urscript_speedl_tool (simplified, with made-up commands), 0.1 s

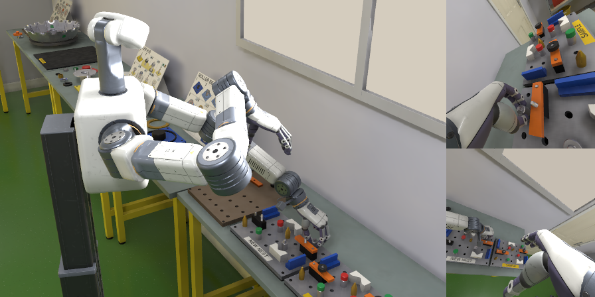R 114 672 1345, 0 100 0, 99 0 16, 96, tips 15 -12 123, 21 106 124, 4 106 125, -13 107 122, -28 104 102. L 305 1102 1496, 5 100 -2, -87 5 49, 15, tips 15 -33 124, 24 -63 125, 6 -62 125, -10 -43 56, -22 -42 51. Base. Camera 1126, 0 44 90, 100 1 0

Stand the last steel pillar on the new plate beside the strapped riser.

right: speedl(in_tool([0.000, 0.000, 0.000, 0.00, 0.00, 0.00]), a=5)
right: rq_move(0)
right: set_thumb([0.000, 0.000, 0.000])
right: set_index([0.000, 0.000, 0.000])
right: set_middle([0.000, 0.000, 0.000])
right: set_ring([0.000, 0.000, 0.000])
right: set_little([0.000, 0.000, 0.000])
left: speedl(in_tool([0.000, 0.000, 0.000, 0.00, 0.00, 0.00]), a=5)
left: rq_move(208)
left: set_thumb([0.000, 0.022, 0.010])
left: set_index([0.002, -0.021, 0.000])
left: set_middle([0.000, -0.020, 0.010])
left: set_ring([0.000, 0.000, 0.000])
left: set_little([0.000, 0.000, 0.000])
set_base([0.000, 0.000, 0.00])
